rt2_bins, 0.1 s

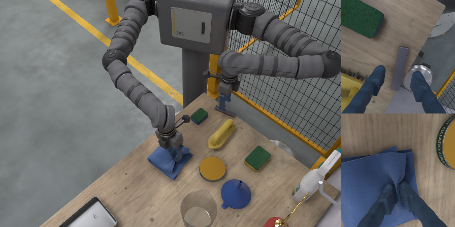R 615 95 37, 7 19 -98, 32 93 20, 4. L 317 222 71, -1 0 -100, -98 17 1, 43. Camera 1100 289 1086, -53 -22 -82, -33 94 -5

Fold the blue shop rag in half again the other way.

0 128 128 127 128 128 128 255 128 128 128 128 128 128 167
